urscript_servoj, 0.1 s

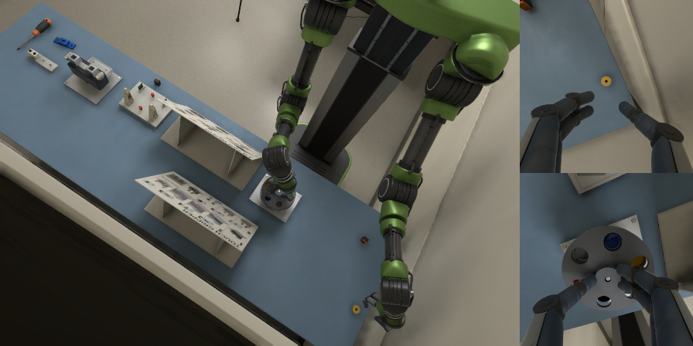R joints -15 10 109 34 -96 130, 507 -44 108, -1 0 -100, -25 -97 0, 27, tips 0 -22 145, 12 22 146, -12 22 146. L joints 15 41 69 -27 -80 -139, 708 444 165, 0 0 -100, 52 85 0, 34, tips 0 26 145, 12 -25 146, -12 -25 147. Torso joints 639. Base. Camera 935 -25 1328, -34 -10 -93, -53 84 11
servoj([-0.2577, 0.1809, 1.8964, 0.5996, -1.6717, 2.2768]) # right
rq_move(200) # right
set_thumb([0.000, -0.022, 0.145]) # right
set_index([0.012, 0.022, 0.146]) # right
set_middle([-0.012, 0.022, 0.146]) # right
servoj([0.2683, 0.7225, 1.2079, -0.4649, -1.3984, -2.4333]) # left
rq_move(186) # left
set_thumb([0.000, 0.026, 0.145]) # left
set_index([0.012, -0.025, 0.146]) # left
set_middle([-0.012, -0.025, 0.147]) # left
set_torso([0.639])
set_base([0.000, 0.000, 0.0000])

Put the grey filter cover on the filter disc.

servoj([-0.2644, 0.1841, 1.8928, 0.5965, -1.6671, 2.2807]) # right
rq_move(230) # right
set_thumb([0.000, -0.009, 0.141]) # right
set_index([0.012, 0.011, 0.142]) # right
set_middle([-0.012, 0.010, 0.142]) # right
servoj([0.2686, 0.7235, 1.2044, -0.4649, -1.3967, -2.4326]) # left
set_middle([-0.012, -0.025, 0.146]) # left
